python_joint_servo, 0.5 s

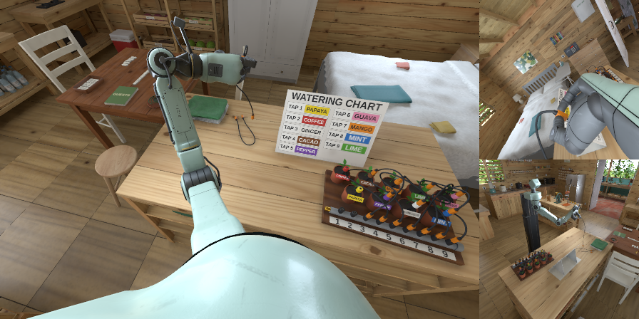R joints -36 49 92 -83 -101 119, 722 157 1279, 92 -29 -28, -30 -95 0, 1, tips 22 41 128, 24 68 131, 8 54 76, -14 51 68. Torso joints 602. Base. Camera 102 18 1575, 59 15 -79, 25 -97 0
arm.servo_j([-0.635, 0.862, 1.609, -1.454, -1.767, 2.085])
arm.gripper.move(0.001)
arm.move_thumb(0.022, 0.041, 0.128)
arm.move_index(0.024, 0.068, 0.131)
arm.move_middle(0.008, 0.054, 0.076)
arm.move_ring(-0.014, 0.051, 0.068)
torso.move(0.602)
base.move(0.000, 0.000, 0.000)

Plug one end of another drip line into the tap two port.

arm.servo_j([-0.635, 0.870, 1.606, -1.459, -1.767, 2.082])
arm.gripper.move(0.000)
arm.move_thumb(0.024, 0.053, 0.123)
arm.move_index(0.027, 0.057, 0.125)
arm.move_middle(0.008, 0.053, 0.077)
